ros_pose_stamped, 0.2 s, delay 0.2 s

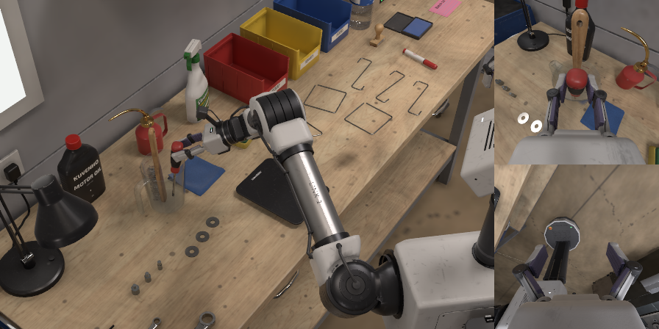R 564 -247 412, 0 0 -100, 0 -100 0, 96. L 670 540 200, 15 88 -45, 99 -17 0, 32. Camera -672 536 1479, 70 -9 -71, -14 -99 -1
right_pose: {position: {x: 0.5640, y: -0.2474, z: 0.4121}, orientation: {x: 1.000, y: 0.000, z: -0.001, w: 0.000}}
right_gripper: {position: 0.0960}
left_pose: {position: {x: 0.6698, y: 0.5401, z: 0.2002}, orientation: {x: -0.649, y: -0.550, z: -0.402, w: 0.338}}
left_gripper: {position: 0.0322}

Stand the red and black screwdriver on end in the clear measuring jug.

right_pose: {position: {x: 0.5639, y: -0.2474, z: 0.4121}, orientation: {x: 1.000, y: 0.000, z: -0.001, w: 0.000}}
left_pose: {position: {x: 0.6696, y: 0.5401, z: 0.1832}, orientation: {x: -0.650, y: -0.550, z: -0.402, w: 0.337}}
left_gripper: {position: 0.0272}
